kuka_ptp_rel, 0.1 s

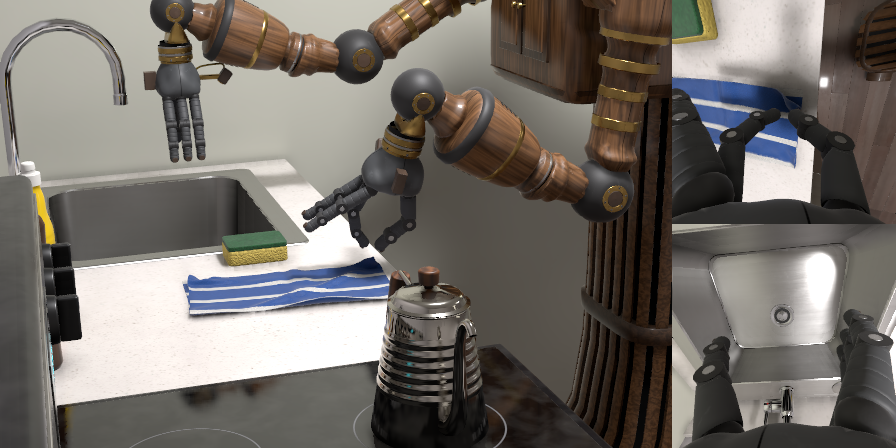R joints 52 0 61 0 -112 -90, 699 -237 130, 0 0 -100, 0 100 0, 126, tips 0 -75 145, 23 74 147, 0 74 147, -23 74 147. L joints 3 -2 122 10 -111 -3, 475 185 53, 25 -19 -95, -96 11 -27, 8, tips 0 14 145, 23 -101 131, 0 -12 146, -23 -103 129. Torso joints 857. Camera 938 1718 570, -25 -92 -29, -96 26 -3

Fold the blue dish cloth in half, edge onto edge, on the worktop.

R: PTP_REL {A1 -0.02, A2 0.06, A3 0.02, A4 0.07, A5 0.00, A6 -0.02}
L: PTP_REL {A1 0.37, A2 0.10, A3 -0.43, A4 -0.14, A5 -0.39, A6 -9.42}
L: GRIP(2.1)
L: SET_thumb({thumb_x 0.0, thumb_y 3.8, thumb_z 1.9})
L: SET_index({index_x 0.0, index_y -1.9, index_z -1.9})
L: SET_middle({middle_x 0.0, middle_y -6.7, middle_z 2.7})
L: SET_ring({ring_x 0.0, ring_y -3.8, ring_z -2.8})
